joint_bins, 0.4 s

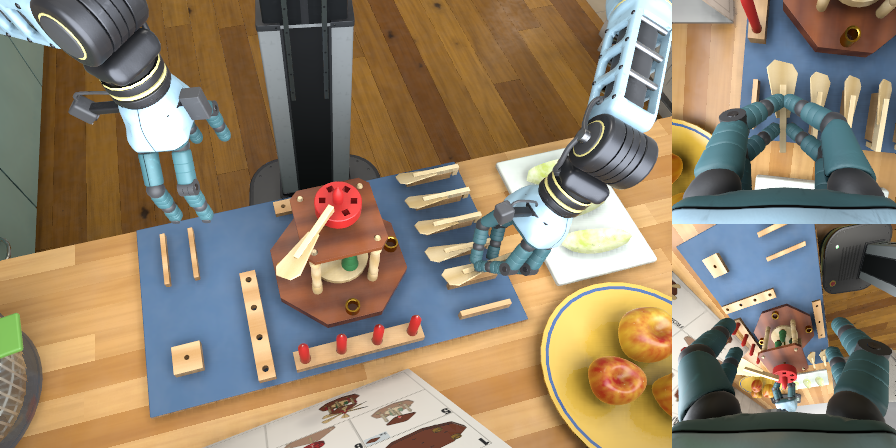R joints 90 40 -74 92 -84 97 62, 509 -138 243, 3 17 -98, -99 14 0, 99, tips 19 -58 131, 19 58 131, -19 58 131, -19 -58 131. L joints 81 52 -93 77 -70 62 -147, 574 235 81, 13 -44 -89, -96 -27 -1, 0, tips 19 6 130, 19 -6 131, -19 -11 130, -19 9 130. Torso joints 787. Base. Camera 886 -4 738, -51 4 -86, 8 100 0

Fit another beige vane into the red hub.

129 128 128 127 128 129 128 226 128 128 128 128 128 128 128 128 128 128 128 128 160 146 118 165 111 125 213 0 128 128 128 128 128 128 128 128 128 128 128 128 127 128 128 128
